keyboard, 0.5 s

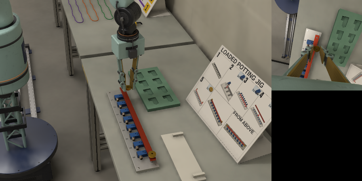R -12 1013 1384, 1 100 -1, 91 -1 41, 29. Base. Camera 1957, 1 60 80, 100 -2 0

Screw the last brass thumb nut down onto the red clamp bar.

> a21 f8 w37 q27 x14
